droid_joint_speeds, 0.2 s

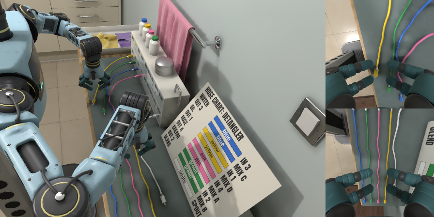R joints 77 76 -79 131 86 -91 55, 362 -261 907, 0 0 -100, 100 0 0, 24, tips 19 -20 109, 19 20 109, -19 20 109, -19 -20 109. L joints 40 56 -60 139 62 -101 -117, 308 172 839, 0 2 -100, 98 -18 0, 23, tips 19 20 109, 19 -19 109, -19 -20 109, -19 20 109. Torso joints 655. Base. Camera 224 -723 1590, 31 65 -69, 93 -34 10

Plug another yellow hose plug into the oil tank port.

[0.00, 0.00, 0.00, 0.00, 0.00, 0.00, 0.00, 0.78, 0.000, 0.000, 0.000, 0.000, 0.000, 0.000, 0.000, 0.000, 0.000, 0.000, 0.000, 0.000, 0.01, -0.11, -0.11, 0.00, -0.10, -0.05, -0.08, 0.79, 0.000, 0.000, 0.000, 0.000, 0.000, 0.000, 0.000, 0.000, 0.000, 0.000, 0.000, 0.000, 0.000, 0.000, 0.000, 0.00]
